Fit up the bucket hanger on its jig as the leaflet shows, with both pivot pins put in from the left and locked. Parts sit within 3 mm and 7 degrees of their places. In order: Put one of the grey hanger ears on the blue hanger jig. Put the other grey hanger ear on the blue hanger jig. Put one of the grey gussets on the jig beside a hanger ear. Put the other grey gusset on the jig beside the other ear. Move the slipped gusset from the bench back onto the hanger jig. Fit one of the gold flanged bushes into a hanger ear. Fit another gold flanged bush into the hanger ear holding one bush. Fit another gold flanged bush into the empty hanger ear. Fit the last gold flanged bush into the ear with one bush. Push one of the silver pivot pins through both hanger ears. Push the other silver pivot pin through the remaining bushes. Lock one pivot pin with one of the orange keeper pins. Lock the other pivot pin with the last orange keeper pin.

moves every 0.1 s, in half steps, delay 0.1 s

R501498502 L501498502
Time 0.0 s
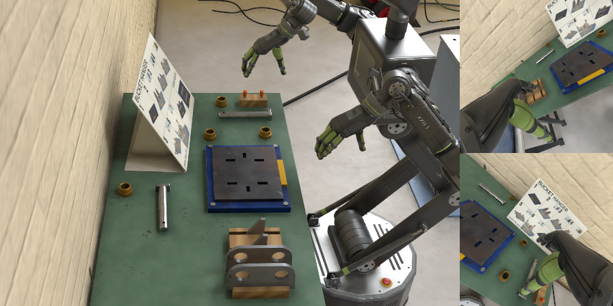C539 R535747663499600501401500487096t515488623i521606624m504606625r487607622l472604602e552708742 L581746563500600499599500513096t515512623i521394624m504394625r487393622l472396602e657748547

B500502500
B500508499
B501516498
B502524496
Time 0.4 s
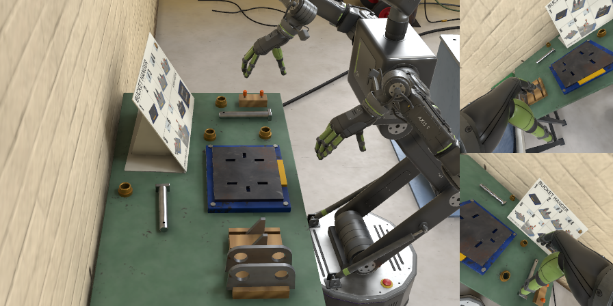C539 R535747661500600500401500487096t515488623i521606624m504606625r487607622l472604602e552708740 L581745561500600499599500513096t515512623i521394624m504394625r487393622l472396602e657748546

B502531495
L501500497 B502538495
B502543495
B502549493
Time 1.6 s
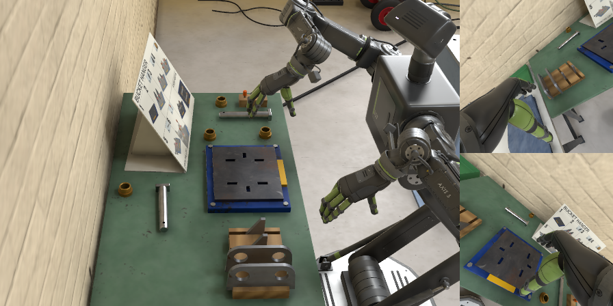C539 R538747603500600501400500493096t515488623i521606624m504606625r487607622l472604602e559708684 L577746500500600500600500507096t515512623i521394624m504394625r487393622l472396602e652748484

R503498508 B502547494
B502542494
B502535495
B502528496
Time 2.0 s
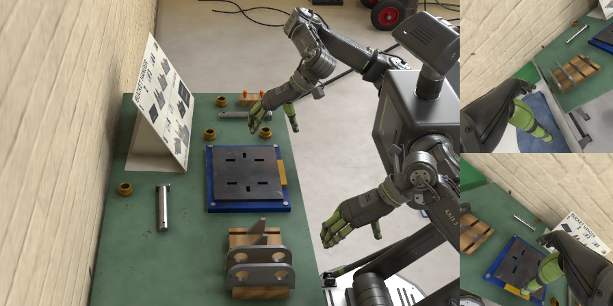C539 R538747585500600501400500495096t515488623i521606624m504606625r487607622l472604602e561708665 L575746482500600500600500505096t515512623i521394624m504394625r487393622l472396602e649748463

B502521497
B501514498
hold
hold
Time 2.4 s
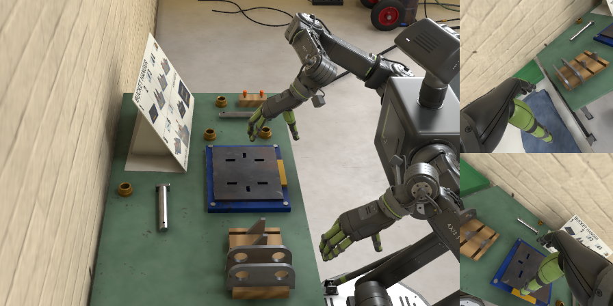C539 R538747578500600501400500496096t515488623i521606624m504606625r487607622l472604602e561708656 L574746474500600500600500504096t515512623i521394624m504394625r487393622l472396602e648747453

hold
hold
hold
hold
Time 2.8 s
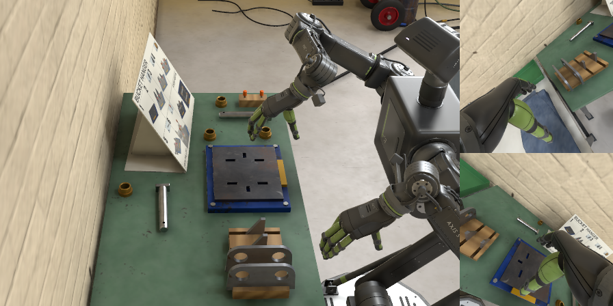C539 R538747579500600501400500496096t515488623i521606624m504606625r487607622l472604602e561708656 L574745475500600499600500504096t515512623i521394624m504394625r487393622l472396602e648748453

hold
hold
hold
hold
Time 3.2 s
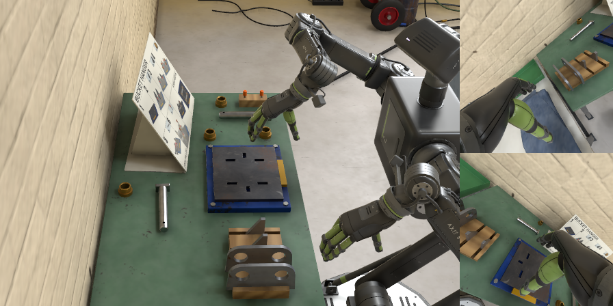C539 R538747578500600501400500496096t515488623i521606624m504606625r487607622l472604602e561708656 L574746475500600500600500504096t515512623i521394624m504394625r487393622l472396602e648748453

L501498502
L502500499502502499500
L502502499
L500504500502504499500
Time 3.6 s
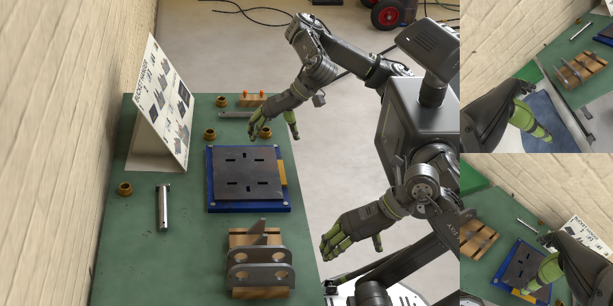C539 R538747578500600501400500496096t515488623i521606624m504606625r487607622l472604602e561708656 L574746474501600500600499503096t515512623i521394624m504394625r487393622l472396602e648748453

L498506501503504498500e500510500
L498508501504506500500e494516502
R501498502 L500508500504508500500e497514502
L499510498506508498500e497512502
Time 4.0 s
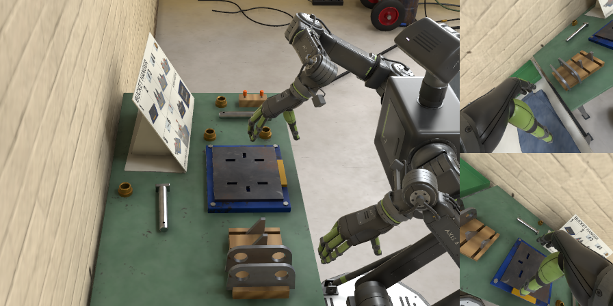C539 R538747578500600501400500496096t515488623i521606624m504606625r487607622l472604602e561708656 L573748474501600503600499499096t515512623i521394624m504394625r487393622l472396602e648750453

L497512499508510497500e494516502
L494514502508512497500e491520501
L492516503508514497500e494518502
L491518504509514499500e492520503
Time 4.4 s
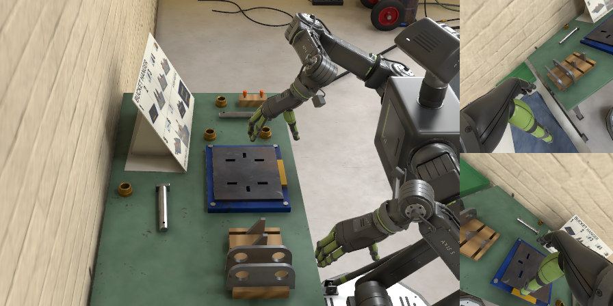C539 R538747578500600501400500496096t515488623i521606624m504606625r487607622l472604602e561708656 L572751474504600508599497490096t515512623i521394624m504394625r487393622l472396602e646753453

L490518506509516499500e485524503
L489520509509518499500e481524503
L486518511510520501500e483522504
L483518514510520501500e479524504
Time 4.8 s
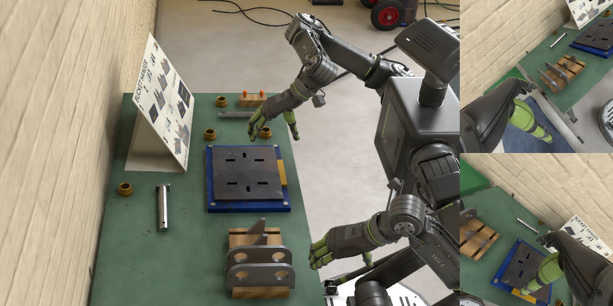C539 R538747578500600501400500496096t515488623i521606624m504606625r487607622l472604602e561708656 L569756476507599515597497477096t515512623i521394624m504394625r487393622l472396602e643758454

L482520516510522501500e474524505
L479520519511524502500e474522505
L475518523509526503500e470520505
L472516527509526503500e466520506
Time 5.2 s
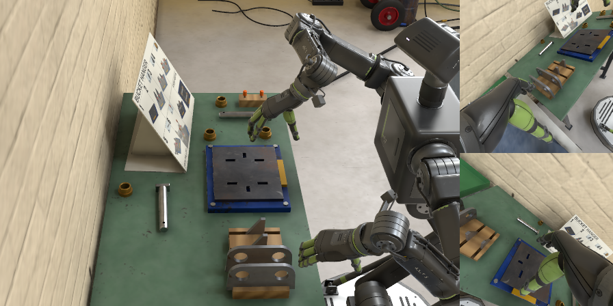C539 R538747578500600501400500496096t515488623i521606624m504606625r487607622l472604602e561708656 L564761479509597521591501459096t515512623i521394624m504394625r487393622l472396602e638762454

L472514530510528505500e464520507
L471512533509528506500e459516507
L468510535507530507500e455510508
L467508538507530507500e455506508
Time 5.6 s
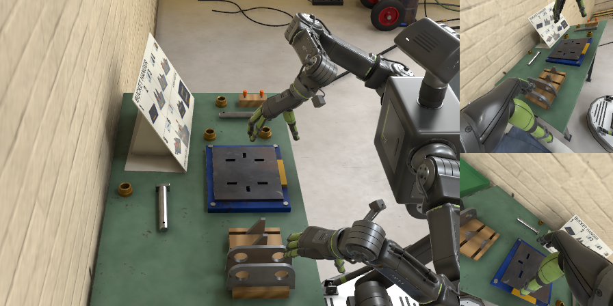C539 R538747578500600501400500496096t515488623i521606624m504606625r487607622l472604602e561708656 L558764486511596526580507441096t515512623i521394624m504394625r487393622l472396602e630765455

L468506539504530507500e455502508
L469504541503530508500e453498509
L469500541503528508500e456496509
L469498541503528508500e456490509
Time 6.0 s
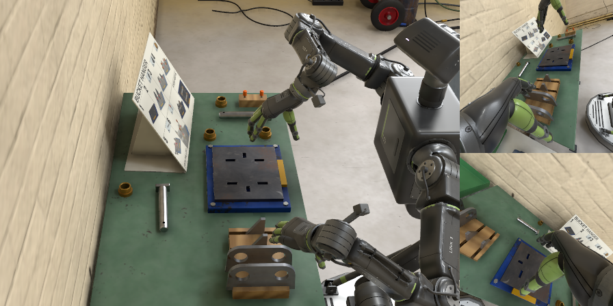C539 R538747578500600501400500496096t515488623i521606624m504606625r487607622l472604602e561708656 L550766495512596526563513424096t515512623i521394624m504394625r487393622l472396602e619765457

L470496538501528509500e458484508
L472492537498526508500e458478508
L473492536497524509500e462476508
L477490534497524509500e460472509
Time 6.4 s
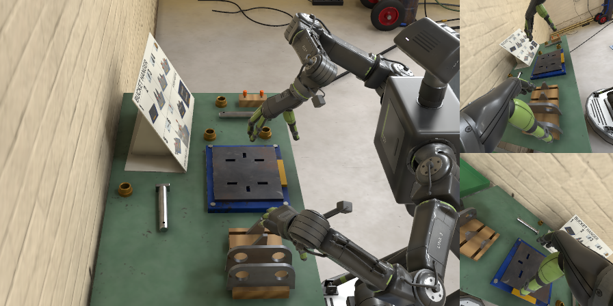C539 R538747578500600501400500496096t515488623i521606624m504606625r487607622l472604602e561708656 L543765503512597523545515412096t515512623i521394624m504394625r487393622l472396602e609762459

L479490530495524508500e465470508
L480490527494522509500e469468508
L479488523494518509500e474468507
L481486519493516507500e472464508
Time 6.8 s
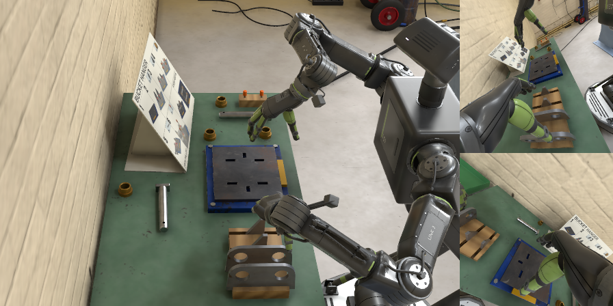C539 R538747578500600501400500496096t515488623i521606624m504606625r487607622l472604602e561708655 L537763509509598517528514405096t515512623i521394624m504394625r487393622l472396602e601755461

L485486517493516507500e477466508
L487488513493514507500e483468506
L488488510492512505500e483464506
L488486508492510505500e485468507
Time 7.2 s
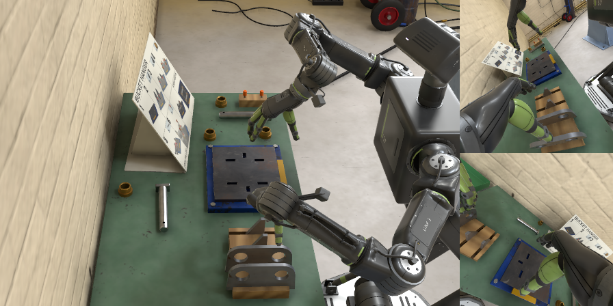C539 R538747578500600501400500496096t515488623i521606624m504606625r487607622l472604602e561708655 L533761511506599510516509402096t515512623i521394624m504394625r487393622l472396602e596748463

L489486505493508507500e487472506
Re499498498 L492488503494508506500e492472505
Re499502498 L494490502493508504500e493476504
L494488502493506504500e496478505
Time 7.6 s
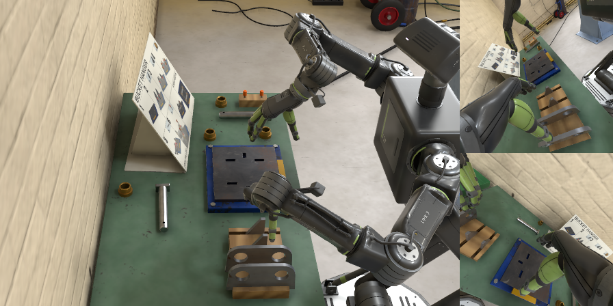C539 R538747578500600501400500496096t515488623i521606624m504606625r487607622l472604602e561708655 L531759512503600505509504400096t515512623i521394624m504394625r487393622l472396602e594741464

L496490500495504503500e493480504
L498492501497502502500e495486503
L498492501497502502500e495486503
hold
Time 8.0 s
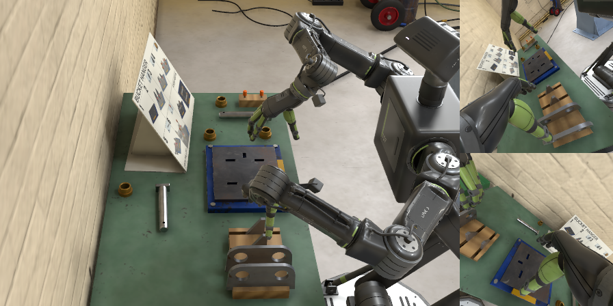C539 R538747578500600501400500496096t515488623i521606624m504606625r487607622l472604602e561708655 L529757511501600501506501400096t515512623i521394624m504394625r487393622l472396602e593736465

L501494502
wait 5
L503496505
hold
hold
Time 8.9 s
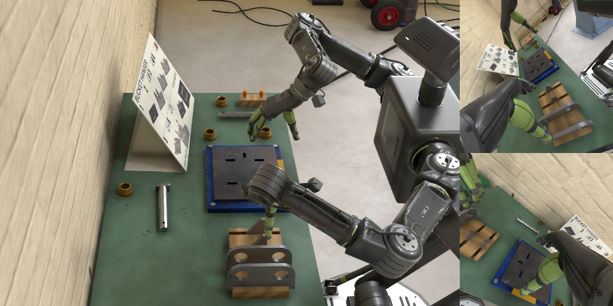C539 R538747578500600501400500496096t515488623i521606624m504606625r487607622l472604602e561708655 L529757511501600500505500400096t515512623i521394624m504394625r487393622l472396602e593736465

hold
R505502530497500499500 L504520502t500492501i500507501m500508500r500508500l500506503
R508506561493500500500 L504546502t500489501i500512501m500512500r500512500l500509505
R511510588488500500500 L502568503t500487501i500514501m500512500r500512500
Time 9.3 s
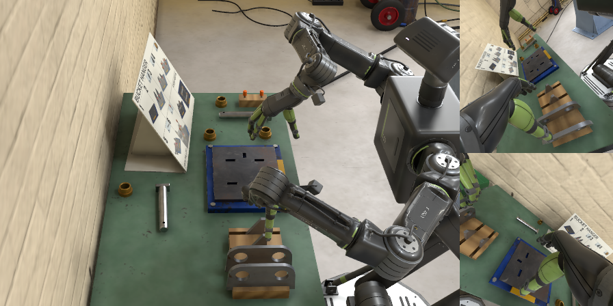C539 R538748582500600499400500496096t515488623i521606624m504606625r487607622l472604602e561709658 L529760511501600500506500400093t515507624i521399625m504398625r488398622l472399604e593736465

R513514606488500500500 L502578503t500488500i500511500m500512500r500512500l501506503
R512516611487500499500 L504572502t500488500i500511500m500512500r500512500l501509503
R514514610487500499500e566544617 L503556501t500488500i500511500m500512500r500512500l501510502e508514495
R514514610489500498500e580544613 L503528501t500488500i500511500m500512500r500512500l500512501
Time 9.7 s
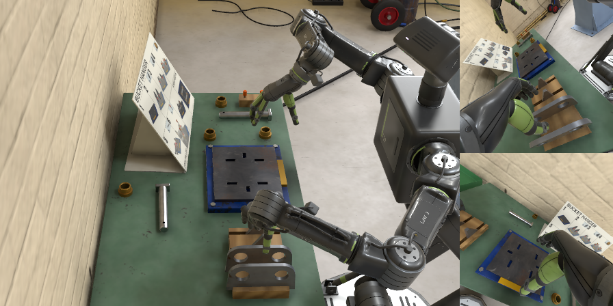C539 R540751604500599490400499496096t515488623i521606624m504606625r487607622l472604602e568717682 L529776512501600500505500400062t515492624i521415626m504414625r488414622l473410609e596743463

R514514610489500498500e591548605 L503506501t500489500i500512500m500512500r500512500l500512500
R512514611488500500500 Lt500491500i500510500m500511500r500511500l500511500
R512516611488500500500 Lt500493500i500506500m500505500r500505500l500505500
R512516611487500499500 Lt500498500i500503500m500503500r500503500l500505500
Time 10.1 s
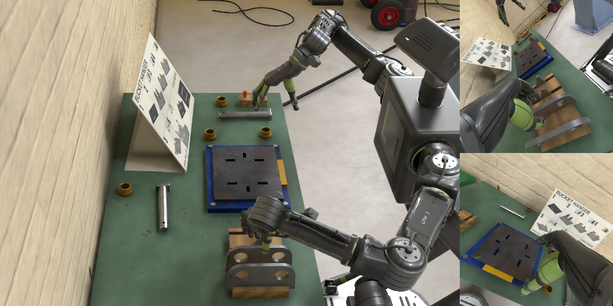C539 R543755628500598481400499496096t515488623i521606624m504606625r487607622l472604602e589728706 L529779512500600500505500400035t515479625i521429626m504429625r488428622l473425609e596743462

R514516610487500499500 Ll500503500
R514514610488500500500 Lt500496499i500504499m500503499
R513514608488500500500 Lt500499500i500501500m500501500
R511516609488500500500 Lt500499500i500499500
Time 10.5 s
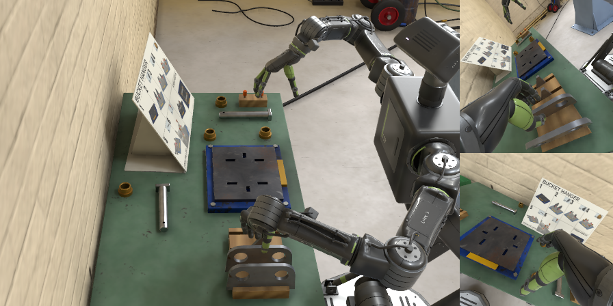C539 R546759651501596471400500496096t515488623i521606624m504606625r487607622l472604602e616738718 L529779512500600500505500400029t515476624i521432625m504431625r488430622l473428609e596743462

R512516611487500499500 Li500498500
R514516610487500499500e577516498
R513514606490500499500e559516495 Le501504502
R511512588493500500500e542512495
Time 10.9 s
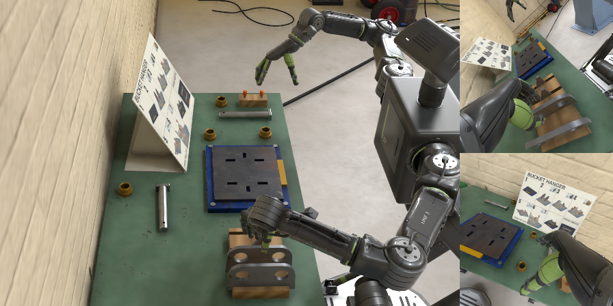C539 R548763675502592461400500496096t515488623i521606624m504606625r487607622l472604602e638741720 L529779512500600500505500400030t515476624i521431625m504431625r488430622l473428609e596743462

R508508568493500500500
R505506537
hold
hold
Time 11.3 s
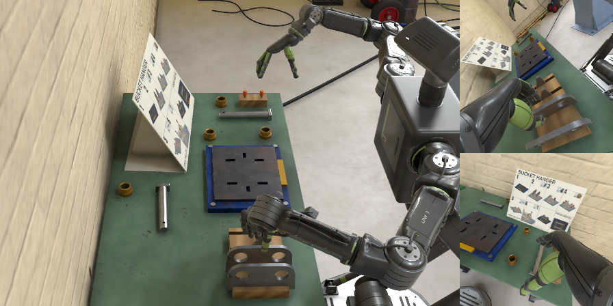C539 R549764687502590457400500495096t515488623i521606624m504606625r487607622l472604602e644743719 L529778512500600500505500400030t515476624i521431625m504431625r488430622l473428609e596743462

hold
R502498499
hold
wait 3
R503496498 L500500496
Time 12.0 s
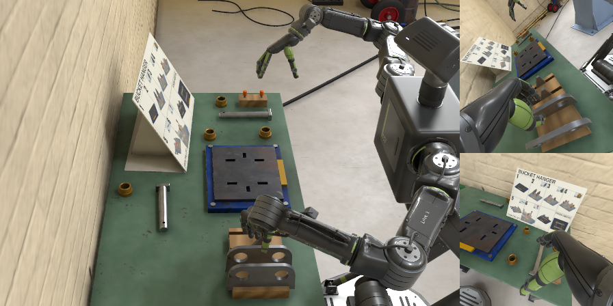C539 R549764687502591458400500495096t515488623i521606624m504606625r487607622l472604602e644743719 L529778512500600500505500400030t515476624i521431625m504431625r488430622l473428609e596743462

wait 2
L502498499
hold
L502500499498502501500
L499506503498504501500
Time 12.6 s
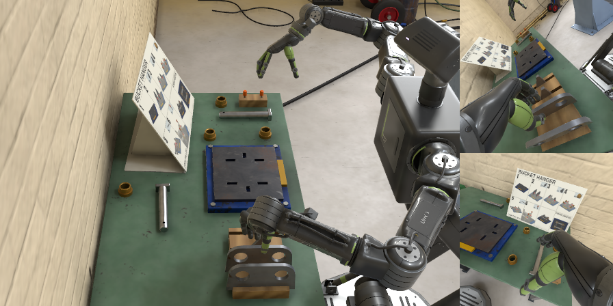C539 R550764687502591458400500495096t515488623i521606624m504606625r487607622l472604602e644743719 L529779511500600500505500400030t515476624i521431625m504431625r488430622l473428609e596743463

L495514508498504501500
L497526507499504498500
L499536503
L500538500
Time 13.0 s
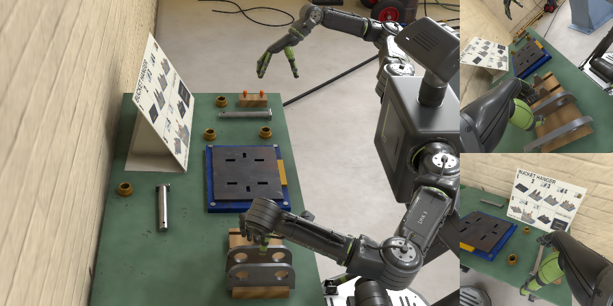C539 R550764687502591458400500495096t515488623i521606624m504606625r487607622l472604602e644743719 L528783513501600499502499400030t515476624i521431625m504431625r488430622l473428609e595745463

L502534499
L502524499
L502514499
L502506499
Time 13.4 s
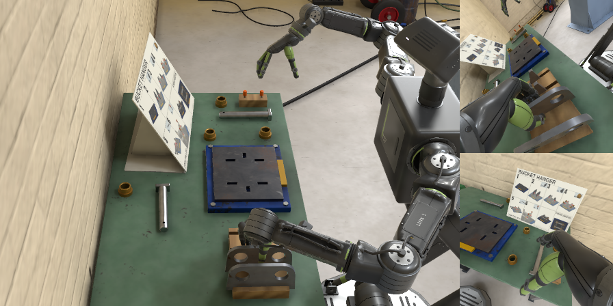C539 R550764687502591458400500495096t515488623i521606624m504606625r487607622l472604602e644743719 L528790513501600499502499400030t515476624i521431625m504431625r488430622l473428609e595747464

hold
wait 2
Lt500495500i500504500m500505500r500505500l500505500
hold
Lt500495500i500504500m500505500r500505500l500505500
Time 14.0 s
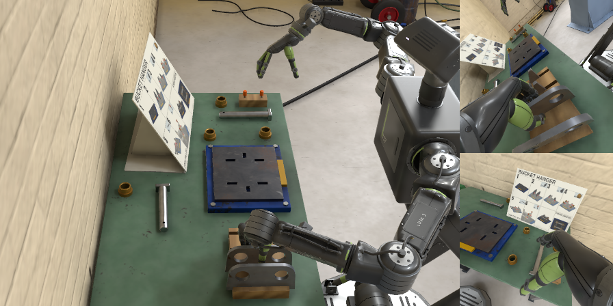C539 R550764687502591458400500495096t515488623i521606624m504606625r487607622l472604602e644743719 L528791513501600499502499400029t515475624i521431625m504432625r488431622l473429609e595748463

Lt500496500i500504500m500505500r500505500l500505500
Lt500496500i500504500m500505500r500505500l500505500
Lt500496500i500504500m500505500r500505500l500505500
Lt500496500i500505500m500505500r500505500l500505500
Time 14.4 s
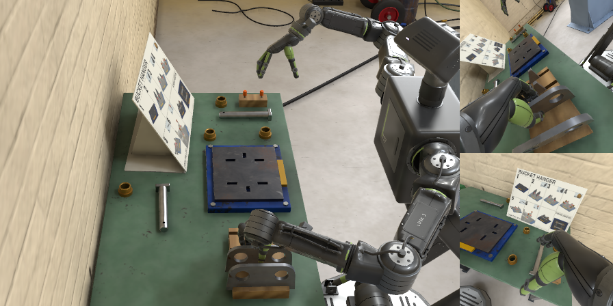C539 R550764687502591458400500495096t515488623i521606624m504606625r487607622l472604602e644743719 L528791513501600499502499400016t515469624i521437625m504439626r488438622l472437609e595748463

Lt500496500i500505500m500505500r500505500l500505500
Lt500496500i500505500m500500499r500505500l500505500
Lt499500500i500505500r500506500l500505500
Li500505500r500500499l500504500
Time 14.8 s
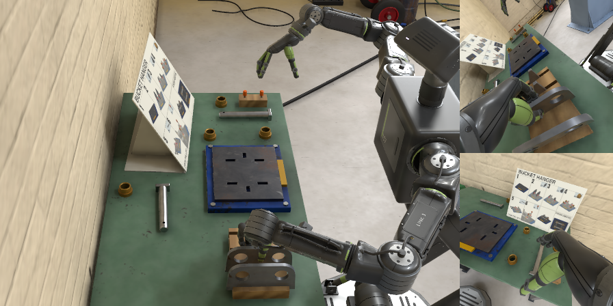C539 R550764687502591458400500495096t515488623i521606624m504606625r487607622l472604602e644743719 L528791513501600499502499400008t515466625i521442625m504443626r487443622l472443609e595748463

Lt501488496i500505498m500504499r500503499
Lt502476491i499509495m500508498r501504498
Lt504469486i499513493m500509497l501502499
L501498497i499514494r501505498
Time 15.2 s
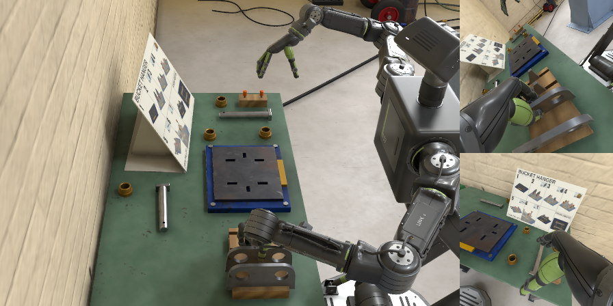C539 R550764687502591458400500495096t515488623i521606624m504606625r487607622l472604602e644743719 L528791513501600499502499400005t515465624i521444625m504444625r487445622l472445610e595748464

hold
Lt503472487
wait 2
L502486499
L500470500
L499446506
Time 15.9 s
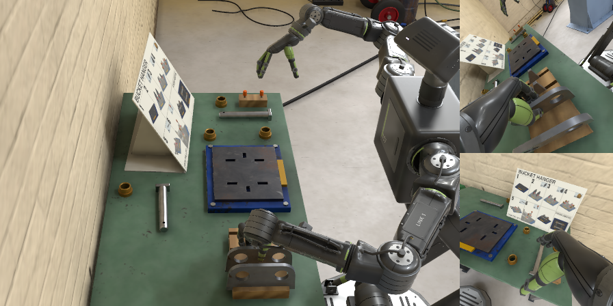C539 R550764687502591458400500495096t515488623i521606624m504606625r487607622l472604602e644743719 L528790513501600499501499400004t515464624i521444625m503444625r488444622l472446609e595748464

L501426516e491470504
L502408537499500503500
L501406554
L498424575501502502500t501473488i499517492m501507496r500502499
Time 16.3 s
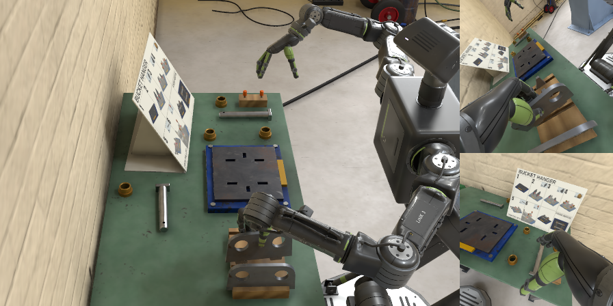C539 R550764687502591458400500495096t515488623i521606624m504606625r487607622l472604602e644743719 L528777516501600499502499400004t517463624i521443626m503445625r488447621l473447609e593743465

L497446588502504499500
L498466596e454482539
R502498499 L499480598500504500500e458488539
L500488600e455492545
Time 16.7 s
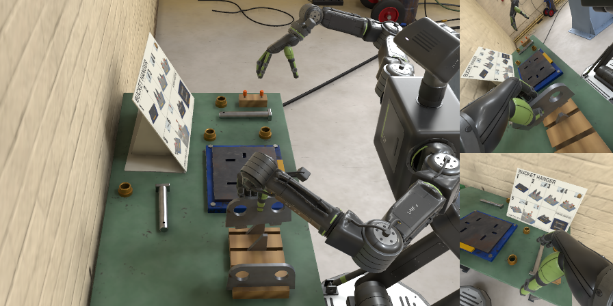C539 R549764687502591458400500495096t515488623i521606624m504606625r487607622l472604602e644744719 L527766535501600499500499400004t517463624i522443625m504445625r488446621l473447609e584738472

Re500498500 L498490601501502502500e458490546
L500494600501504502500e457494551
L498490601e455490560
L499496598502504499500e459490562
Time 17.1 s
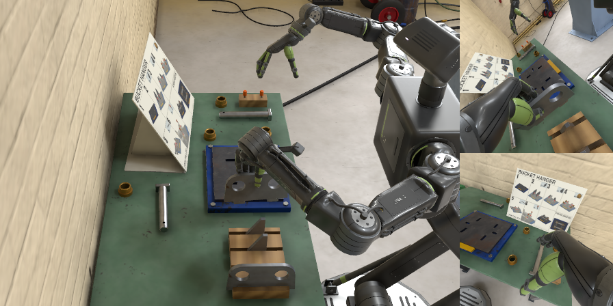C539 R549764687502591458400500495096t515488623i521606624m504606625r487607622l472604602e644743719 L526765557500600499497499400004t517463624i523444625m504445624r488446621l473447609e574737482

L499492598e461492565
L499488598501502502500e463490572
L499492598501504502500e466490577
L499492598e469490582
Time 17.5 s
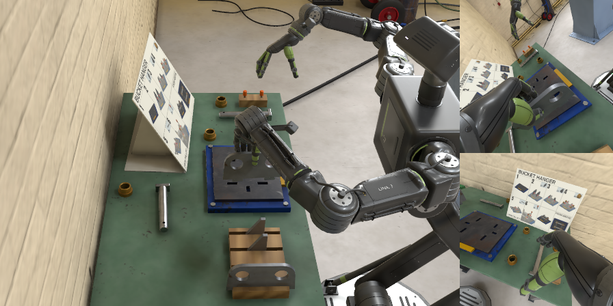C539 R549764687502591458400500495096t515488623i521606624m504606625r487607622l472604602e644743719 L526766580501600499495499400004t517463624i523444625m504445624r488446621l473447609e565735497

L497492599501502502500e474488586
L499500598501504502500e477494591
L498510594e484500586
L500532585501502502500e489514579
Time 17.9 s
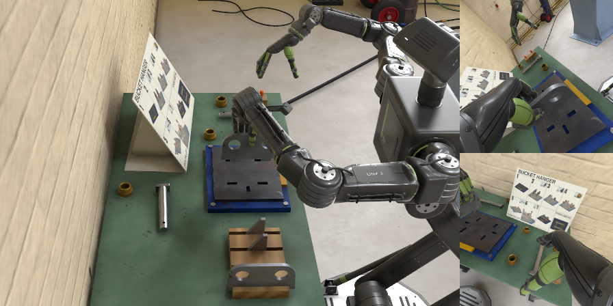C539 R549764687502591458400500495096t515488623i521606624m504606625r487607622l472604602e644744719 L525767602501600499492499400004t517463624i523444625m504445624r488446621l473447609e559734516

L501550571501502502500t500473488m501508496e493524566
L501552554e495528555
L499542536e499524539
Re500494500 L503522515e501514523
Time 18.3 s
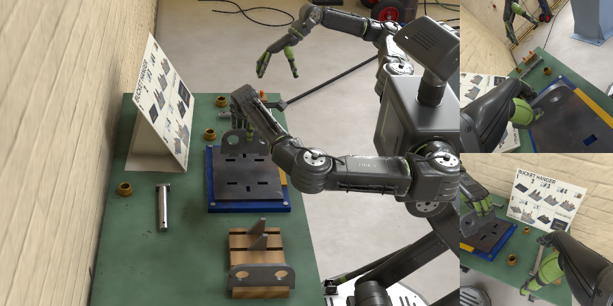C539 R549764687502591458400500495096t515488623i521606624m504606625r487607622l472604602e644743719 L524777619500600500490500400004t517463624i523444625m505445624r488446621l473447609e557738530

Le500502507
L505492497500502500500
hold
L502490499
